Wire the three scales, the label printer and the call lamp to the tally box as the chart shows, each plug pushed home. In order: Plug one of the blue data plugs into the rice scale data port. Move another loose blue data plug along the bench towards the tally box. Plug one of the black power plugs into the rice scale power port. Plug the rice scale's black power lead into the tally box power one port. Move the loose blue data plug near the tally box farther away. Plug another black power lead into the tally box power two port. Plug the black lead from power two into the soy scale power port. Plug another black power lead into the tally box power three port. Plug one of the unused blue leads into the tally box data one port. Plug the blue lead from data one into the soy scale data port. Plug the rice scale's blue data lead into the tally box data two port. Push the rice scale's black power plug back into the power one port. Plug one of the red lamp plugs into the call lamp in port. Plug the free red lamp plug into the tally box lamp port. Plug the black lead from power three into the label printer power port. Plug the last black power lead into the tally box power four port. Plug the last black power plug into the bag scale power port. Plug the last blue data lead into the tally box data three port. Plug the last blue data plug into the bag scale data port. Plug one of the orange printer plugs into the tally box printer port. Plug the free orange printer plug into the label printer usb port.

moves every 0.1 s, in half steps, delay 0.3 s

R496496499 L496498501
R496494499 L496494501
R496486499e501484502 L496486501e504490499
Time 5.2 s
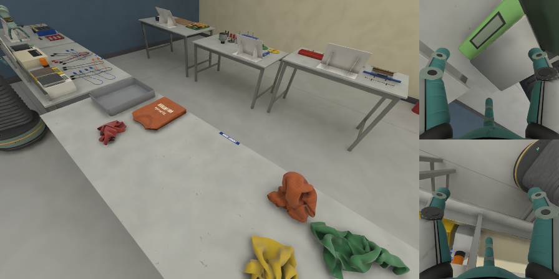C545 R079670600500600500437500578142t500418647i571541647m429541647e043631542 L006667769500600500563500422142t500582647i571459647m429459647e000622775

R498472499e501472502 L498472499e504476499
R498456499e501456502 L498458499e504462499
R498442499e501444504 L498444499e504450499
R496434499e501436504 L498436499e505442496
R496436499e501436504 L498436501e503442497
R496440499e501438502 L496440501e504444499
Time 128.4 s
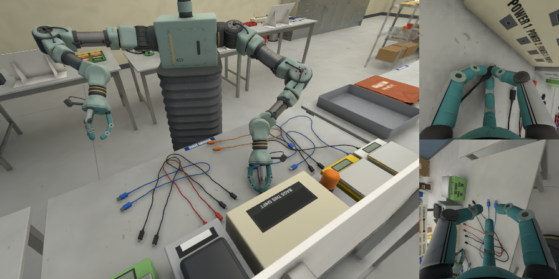C539 R395611397502567426498574567027t500479646i519511647m482511647e338546476 L547663373499571429498429429011t500512647i513495647m487495647e593589459

L501500504t500496497m511504496
L501490504
L501476504t500495497i490504495
L502458506t500495497i488504494m511504495
L503446508t500495497i487505493m512504494
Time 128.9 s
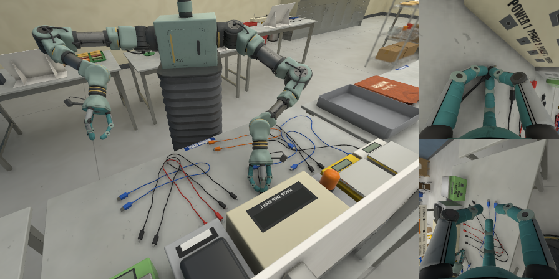C539 R395611397502567426498574567027t500479646i519511647m482511647e338546476 L547663373499571429498429429008t500509646i512496647m488495646e593589459

L504444512i486505492m514505493
L502450513t500495498i485506492m515506493
L501464512t500494497i484506491m516506491
Li482506491m517506491
Lt500493496i481507489m518507489
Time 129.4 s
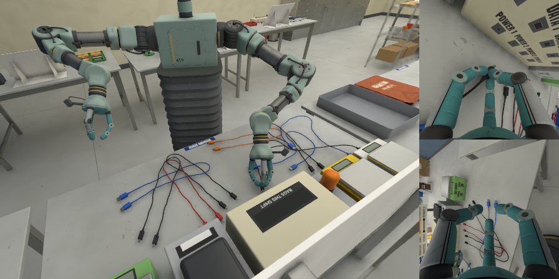C539 R395611397502567426498574567027t500479646i519511647m482511647e338546476 L548656374499571429498429429006t500507644i512496646m488495646e596585460

Lt500492496i480507489m519507489
Li479507488m520507488
Lt500491495i478508486m521508487
Li477508485m523508486
L505494497498488501500t500490494i476509484m524509485
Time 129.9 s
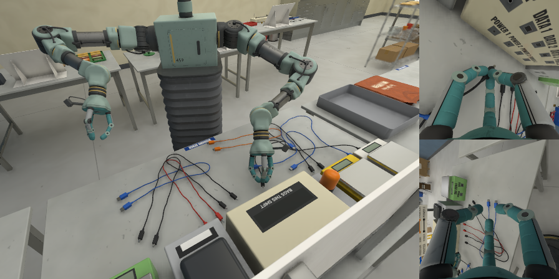C539 R395611397502567426499574567027t500479646i519511647m482511647e338546476 L548653375499571430498430429005t500506644i511496647m488496646e597583460

L511492488498474501500i475509484
L514494481496462501500m525509484
L515496475496456501500
L515502475496454498500t500491495
L513506476496454498500
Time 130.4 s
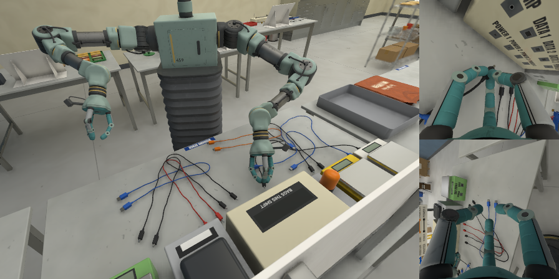C539 R395611397502567426498574567027t500479646i519511647m482511647e338546476 L549652374504571429504429429004t500505644i511496646m488496646e597584460

L513508476496454498500
L513508476496454498500
L515506475496460498500i474508483m525508484
L514506478497470499500
L511502485497480499500
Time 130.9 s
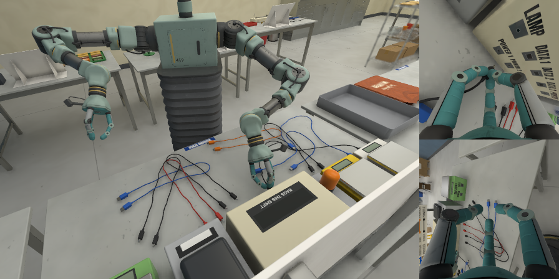C539 R395611397502567426498574567027t500479646i519511647m482511647e338546476 L552653369526569432524427436004t500505644i511496646m488496646e589589454

L507500493t500492496i475507485m525507485
Lt500493496i475507484
Li474507484
hold
Lm525507484
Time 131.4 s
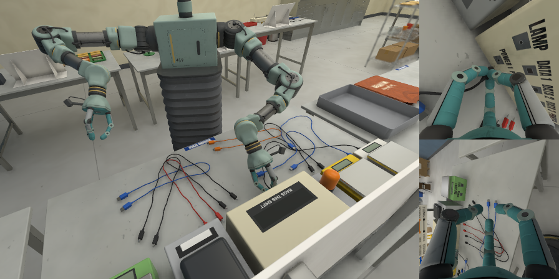C539 R395611397502567426499574567027t500479646i519511647m482511647e338546476 L555655365538567436534426442003t500505644i511496646m488495646e581592450

Lt500492496i471508481m528509481
L502498499499500498500t500490494i468510477m531511477
L504496495495500496500i468510476m532512476
L507498493t500490494i467510476
L507498493i468510477m531510478
